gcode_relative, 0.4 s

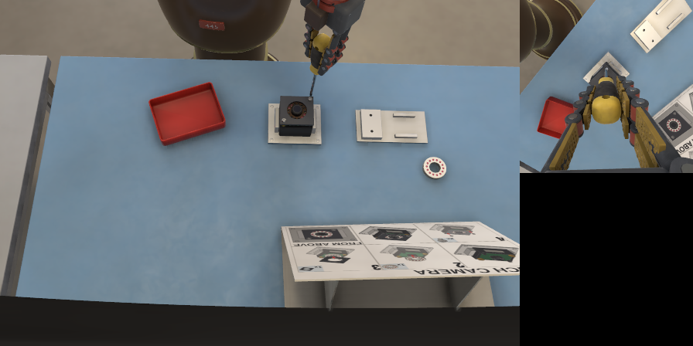R 391 253 242, 0 0 -100, 60 80 0, 30. Base. Camera 934 202 1029, -35 -3 -94, -13 99 1

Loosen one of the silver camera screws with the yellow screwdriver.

G91 G1 X1.4 Y0.2 Z0.4 A-0.4 B-0.2 C-51.1 S0.0
